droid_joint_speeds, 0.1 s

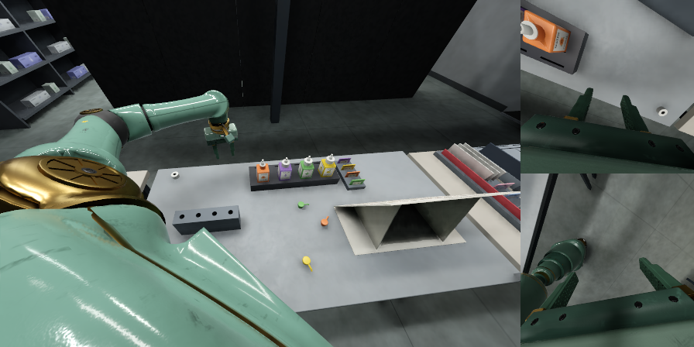R joints 109 13 67 106 23 131 8, 200 -583 439, 0 0 -100, 0 -100 0, 110. L joints 44 72 -47 92 107 -102 -76, 419 490 161, -1 1 -100, -84 54 1, 50. Torso joints 402. Base. Head 39 49. Camera 106 50 636, 51 42 -75, 63 -77 0

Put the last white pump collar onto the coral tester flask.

[0.00, 0.00, 0.00, 0.00, 0.00, 0.00, 0.00, 0.00, -0.44, 0.58, -0.05, -0.20, 0.13, 0.68, 0.47, 0.54, 0.000, 0.000, 0.000, 0.00, 0.00, 0.00]
